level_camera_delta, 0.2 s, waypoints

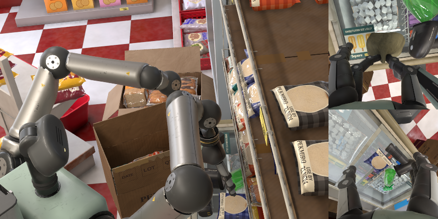R 11 1114 1094, 0 100 0, -72 0 70, 126, tips 0 -75 145, 23 74 147, 0 74 147, -23 74 147. L -18 1192 1358, 32 95 -7, -25 1 -97, 6, tips 0 12 145, 23 -74 147, 0 -11 144, -23 -104 128. Camera 2109, -7 61 79, 99 11 0

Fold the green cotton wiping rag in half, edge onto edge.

R500500500500500500500 L503516493500491500494t500497499i500500500m500507498r500500500
